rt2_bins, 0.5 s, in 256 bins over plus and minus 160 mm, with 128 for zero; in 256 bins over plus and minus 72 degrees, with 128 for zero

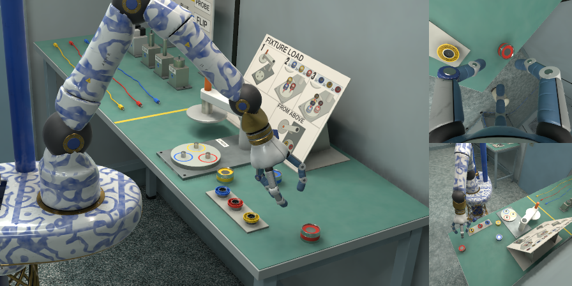R 563 -80 117, 42 -14 -90, 54 -75 37, 59, tips 0 -38 146, 32 19 146, -32 18 146. Base. Camera 164 -1487 973, 14 88 -45, 99 -13 4

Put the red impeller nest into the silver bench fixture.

0 159 118 96 147 126 90 149 128 128 128 128 128 128 128 128 128 128 128 128
